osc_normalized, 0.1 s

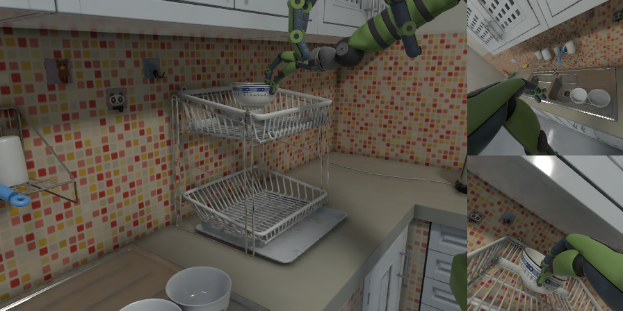R 402 -744 460, 44 -48 -76, 50 -57 65, 0, tips 16 37 146, 22 51 144, 7 50 144. L 433 -86 558, 0 0 -100, -100 0 0, 118, tips 15 27 141, 23 -110 144, 6 -110 144. Camera 628 355 548, -9 -96 -25, -99 10 -1

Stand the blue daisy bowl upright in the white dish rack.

[0.010, -0.050, -0.068, 0.000, -0.003, -0.027, 0.99, 0.000, 0.000, 0.000, 0.000, 0.000, 0.000, 0.000, 0.000, 0.000, 0.004, 0.001, 0.000, 0.000, 0.000, 0.000, -1.00, 0.000, 0.000, 0.000, 0.000, 0.000, 0.000, 0.000, 0.000, 0.000]
